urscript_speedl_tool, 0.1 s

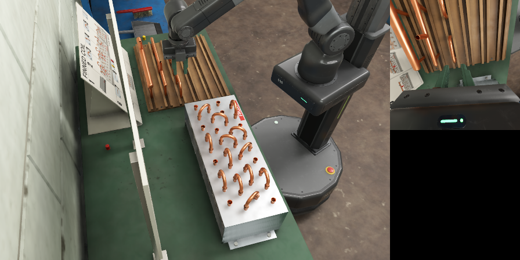R -47 802 915, 0 100 0, 99 0 15, 26. Base. Camera 926, 1 78 62, 100 -1 0

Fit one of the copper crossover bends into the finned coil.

speedl(in_tool([0.064, -0.011, 0.098, 0.02, 0.01, -0.26]), a=5)
rq_move(196)
set_base([0.000, 0.000, 0.00])
